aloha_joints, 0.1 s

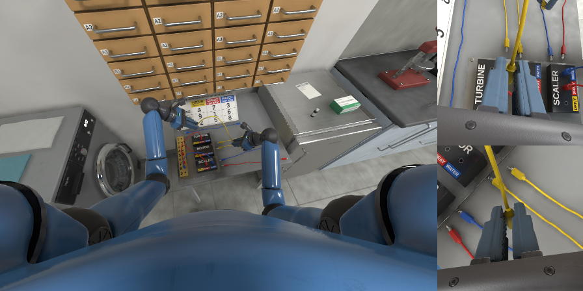R joints 4 2 110 35 -90 122, 514 -113 100, 34 56 -76, 87 -49 3, 12. L joints 5 23 98 50 -110 112, 563 97 204, 7 -72 -69, -100 -8 -2, 12. Torso joints 624. Base. Camera 98 -3 794, 50 -2 -86, -4 -100 0
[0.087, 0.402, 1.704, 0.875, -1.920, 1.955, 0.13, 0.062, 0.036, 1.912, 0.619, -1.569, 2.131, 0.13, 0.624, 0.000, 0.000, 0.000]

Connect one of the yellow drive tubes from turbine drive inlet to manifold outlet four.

[0.204, 0.364, 1.642, 1.022, -1.881, 1.877, 0.00, -0.033, -0.002, 1.867, 0.698, -1.342, 2.178, 0.00, 0.624, 0.000, 0.000, 0.000]
